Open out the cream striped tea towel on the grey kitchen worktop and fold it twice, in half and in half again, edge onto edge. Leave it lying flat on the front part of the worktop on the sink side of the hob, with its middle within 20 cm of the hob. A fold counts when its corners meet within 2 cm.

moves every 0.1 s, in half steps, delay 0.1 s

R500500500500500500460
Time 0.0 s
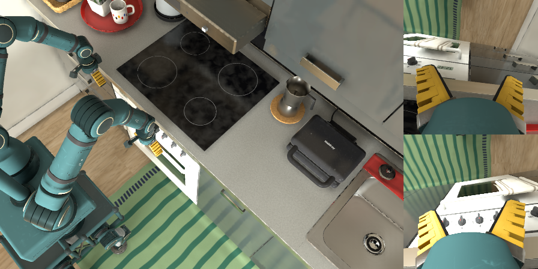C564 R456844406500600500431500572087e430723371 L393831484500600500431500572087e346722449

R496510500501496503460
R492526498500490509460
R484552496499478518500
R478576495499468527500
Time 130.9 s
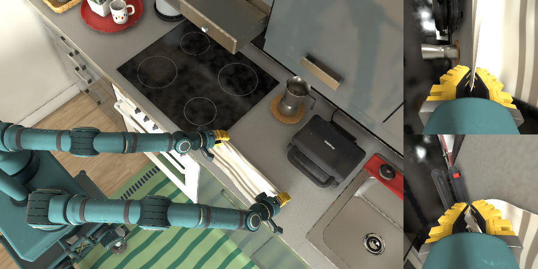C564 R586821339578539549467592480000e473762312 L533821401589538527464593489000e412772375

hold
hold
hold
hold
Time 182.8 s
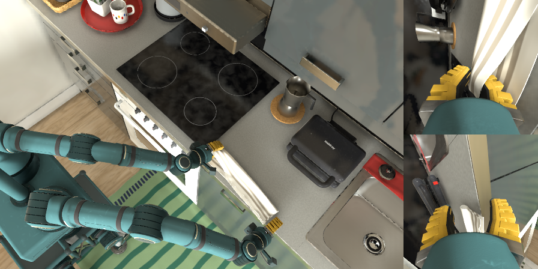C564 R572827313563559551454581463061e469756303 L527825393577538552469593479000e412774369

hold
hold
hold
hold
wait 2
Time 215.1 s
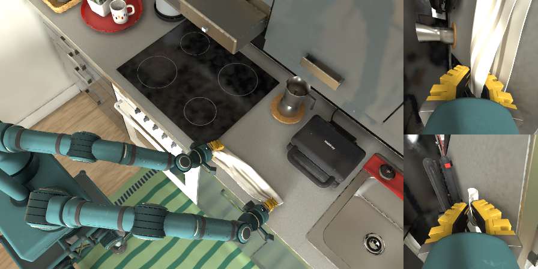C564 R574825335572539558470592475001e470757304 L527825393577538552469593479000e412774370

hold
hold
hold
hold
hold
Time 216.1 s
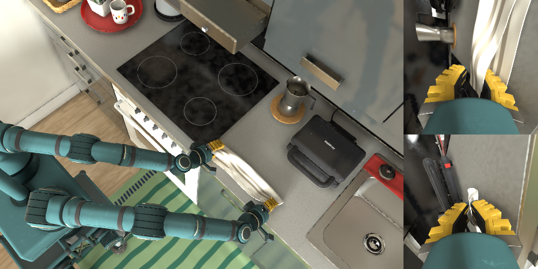C564 R574825335572539558470592475001e470757304 L527825393577538552469593479019e412774369

hold
hold
hold
hold
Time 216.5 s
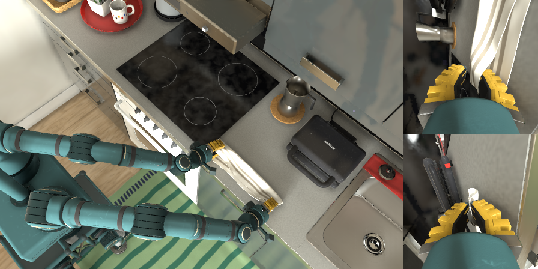C564 R574825335572539558470592475001e470757304 L527825393577538552469593479019e412774369

hold
hold
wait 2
L495498504
L490494510
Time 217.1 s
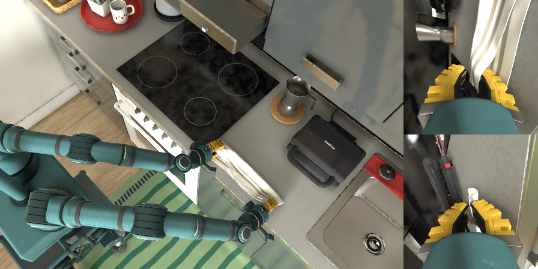C564 R574825335572539558470592475001e470757304 L527825393577538552469593479019e412774369

L482488520
L475484525
L469486533
L462484536
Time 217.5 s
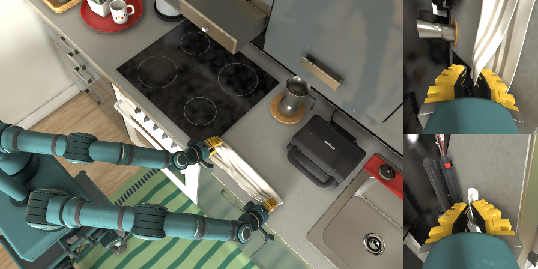C564 R574825335572539558470592475001e470757304 L524823396577538552469593479019e410768367

L451476537500500500500
L438464535
L424452536
L413450535499500502500
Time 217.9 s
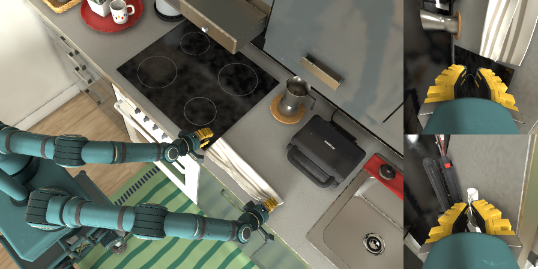C564 R574825335572539558470592475001e470757304 L514818403577537552469593479019e405758359

L401456524494504506500
L396466512488508509500
L394474500484514512500
L389478490483516514500
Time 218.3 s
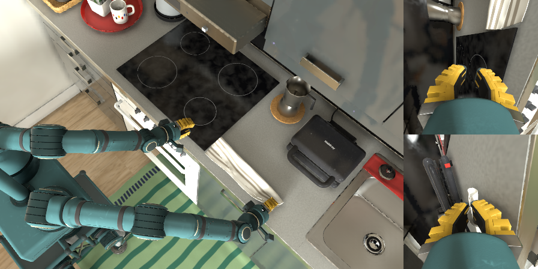C564 R574825335572539558470592475001e470757305 L494809408577542548465591476019e395736361

L389480486483518516500
L388480485483518516500
L391480487483518516500
L395480489483516516500
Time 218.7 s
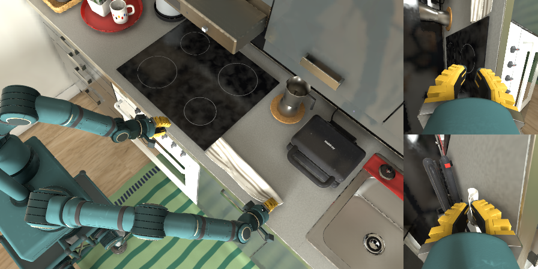C564 R574825335572539558470592475001e470757304 L471805406577554533454584471019e380714378

L414484490486514513500
L441488491491510509500
L472494494495506504500
L492498498
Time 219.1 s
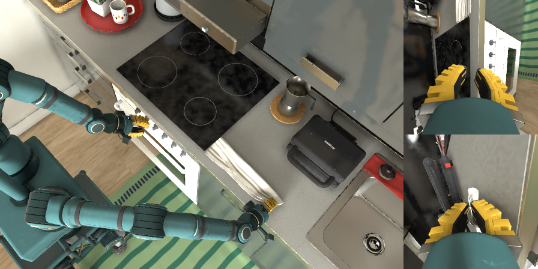C564 R574825335572539558470592475001e470757304 L453802404575563520444576468019e365704390

hold
hold
hold
hold
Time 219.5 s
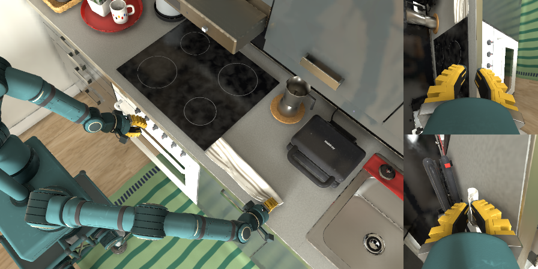C564 R574825335572539558470592475001e470757304 L452802403574564519443576468019e364704392

hold
hold
hold
hold
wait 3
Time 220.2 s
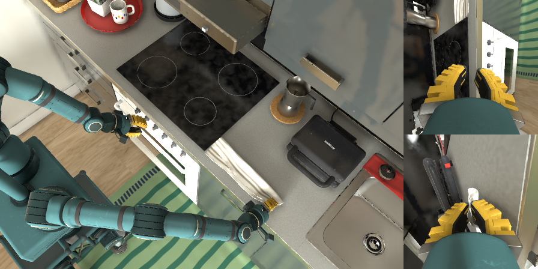C564 R574825335572539558470592475001e470757304 L452801403575564519443576468019e364704392

hold
hold
hold
hold
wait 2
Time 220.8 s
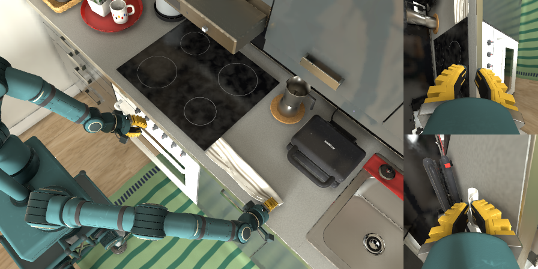C564 R574825335572539558470592475001e470757304 L452801403575564519443576468019e364704392

hold
hold
hold
hold
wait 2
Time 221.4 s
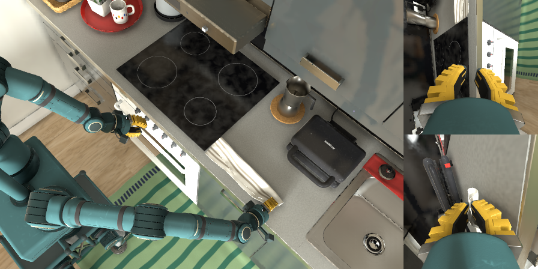C564 R574825335572539558470592475001e470757304 L452801403575564519443576468019e364704392

hold
hold
hold
hold
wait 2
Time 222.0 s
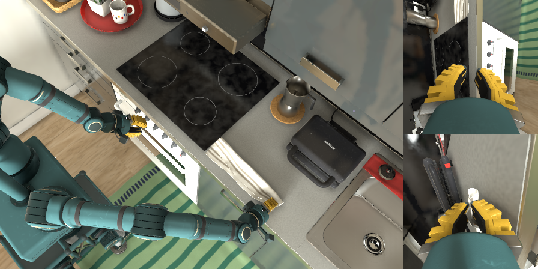C564 R574825335572539558470592475001e470757304 L452801403575564519443576468019e364704392

hold
hold
hold
hold
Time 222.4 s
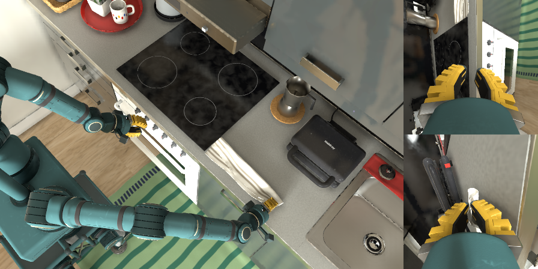C564 R574825335572539558470592475001e470757304 L452801403575564519443576468019e364704392

hold
hold
hold
hold
hold
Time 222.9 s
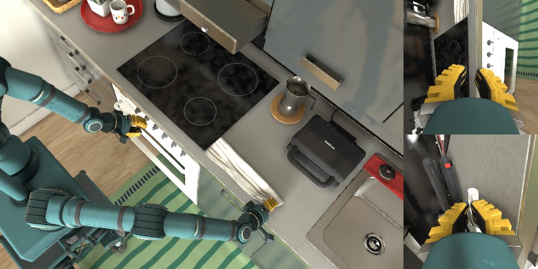C564 R574825335572539558470592475001e470757304 L452801403575564519443576468019e364704392

hold
hold
hold
hold
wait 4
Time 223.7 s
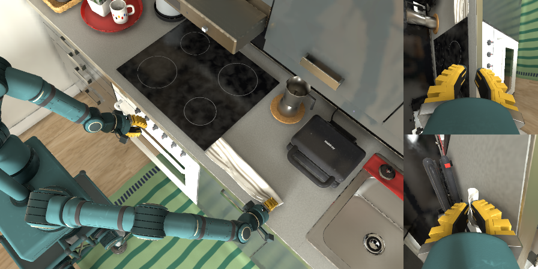C564 R574825335572539558470592475001e470757304 L452801403575564519443576468019e364704392

hold
hold
hold
hold
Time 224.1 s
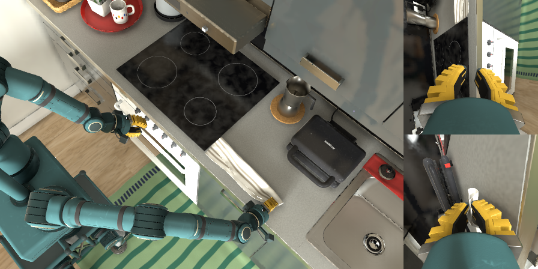C564 R574825335572539558470592475001e470757304 L452801403575564519443576468019e364704392

hold
hold
hold
hold
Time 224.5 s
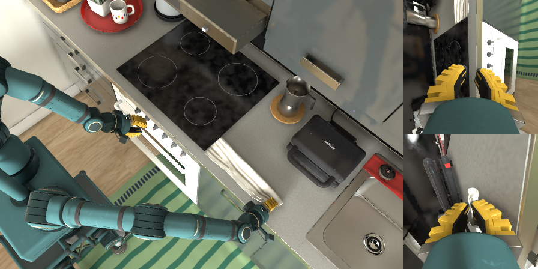C564 R574825335572539558470592475001e470757304 L452801403575564519443576468019e364704392

hold
hold
hold
hold
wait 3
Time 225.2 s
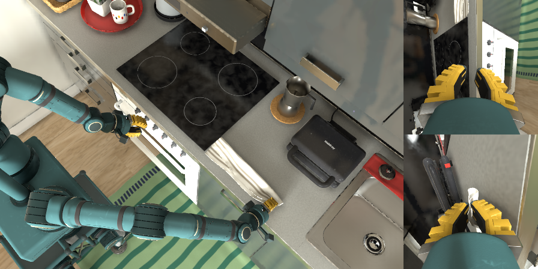C564 R574825335572539558470592475001e470757304 L452801403575564519443576468019e364704392

hold
hold
hold
hold
hold
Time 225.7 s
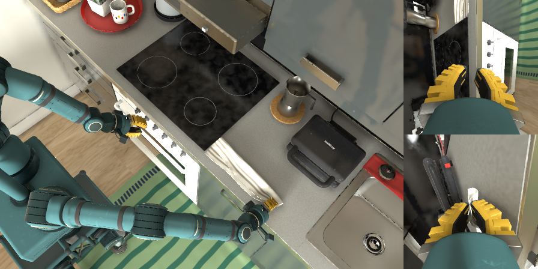C564 R574825335572539558470592475001e470757304 L452801403575564519443576468019e364704392

hold
hold
hold
hold
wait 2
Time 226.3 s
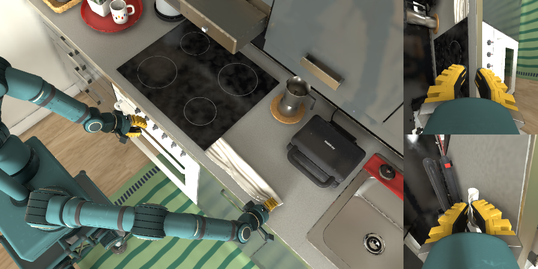C564 R574825335572539558470592475001e470757304 L452801403575564519443576468019e364704392

R496492503494498494500 L499500497496496498540
R491482509488494489500 L499500493492494494540
R484464517476488481500 L499502486486488488540
R481454524469484474500 L499504481481484485540
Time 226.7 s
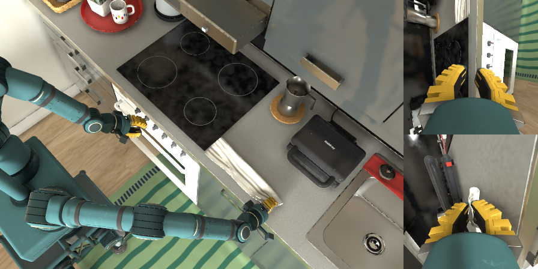C564 R573824335572539557473592471001e469755304 L452801403575563519445576465019e364704392

R476444528462482470500 L497504476476480481540
R473444529460480469500 L500504475475480480540e512506502
R469436533461480468500 L501506473475480480526e517510498
R463434535462482468500 L503508470475480480500
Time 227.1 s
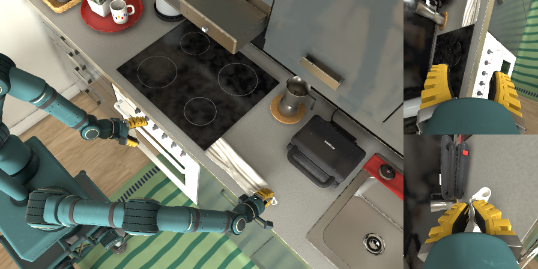C564 R568813340573539556497584447001e465744306 L452802398580556520461575447076e366705394

R459428539463482471500 L507508470473480479500
R454424543463482471500 L508508468470480479500
R451422544464484474500 L511510467470480479500
R449422543464484474500 L512510465470480479500
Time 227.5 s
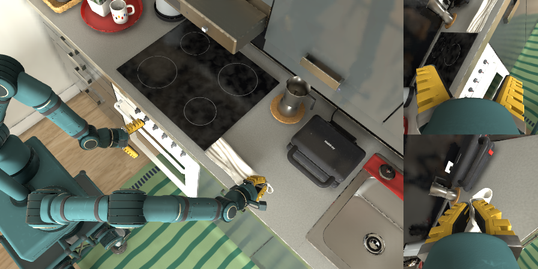C564 R560798348574537556521566428001e457730308 L453804392585548521480567429087e370708393

R449422543464484474500 L511510467470482479500
R449424543467486473500 L510510469470482479500
R449424545471488478500 L510510469473482479500
R447426544474490481500 L508510468475484480500e532524479
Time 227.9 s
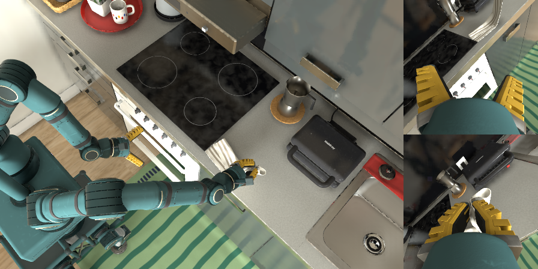C564 R549782357576536554540540418001e445717310 L455806385588540524500551414087e377712392

R444426545477492483500 L508512468476488481500
R442428544483492486500 L509512471477490479500
R440426547484494487500 L510514473477488479500
R443430542484494487500 L510514473477488479500
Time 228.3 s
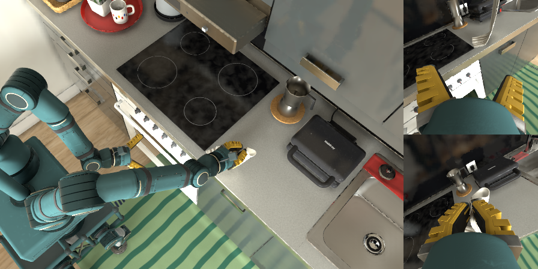C564 R538767366577535553549521416001e433708311 L457808379591531526515534407087e384717389

R444434540483494489500 L508512472481490481500
R447440535485496490500 L507512474482492483500
R459456530490498493500 L505508482486494488500
R477478517 L503504490492496494500
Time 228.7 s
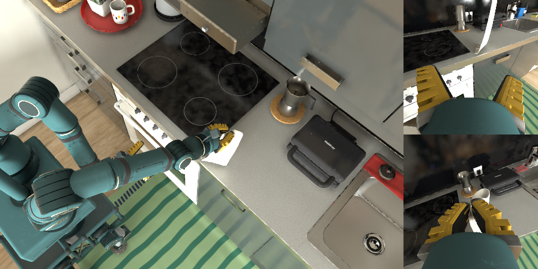C564 R526753374578535552553508416001e421702309 L459811373593523529526518405087e390723386

R489488508498500499500e486494506 L503504495497498496500
R491492504498500499500e485492510 L503504495497500496500
R486488509e483492511
R487488507498500499500e484492509 L502502496498500499500
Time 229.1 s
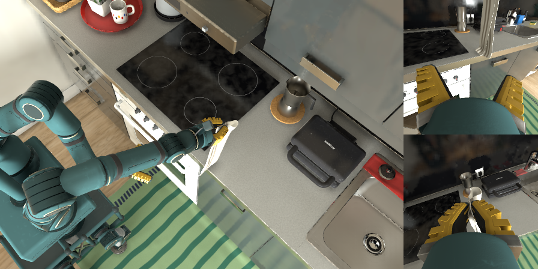C564 R522750376578535552554505416001e418701310 L460812372593520530528513405087e392725385

R488490505498500499500e486494509 L502504496496498498500
R490492506498500499500e486494509 L501504494497498496500
R490490506498500499500e485494510 L500502496497498496500
R485486508498500499500e480492512 L501502494497500496500
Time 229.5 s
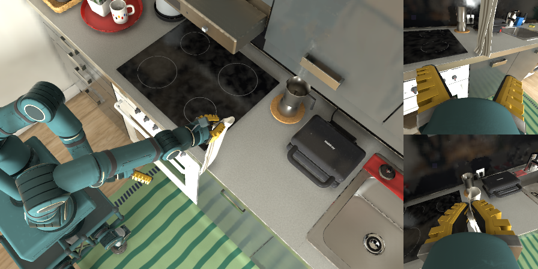C564 R520748378578535552554504416001e415699311 L460812371593519531529510405087e393726385

R479482509498500499500 L504504493496500495500
R476482510498502499500 L505506491496498495500
R477482508498502499500 L505506491496498495500
R474480511 L504506488496498495500
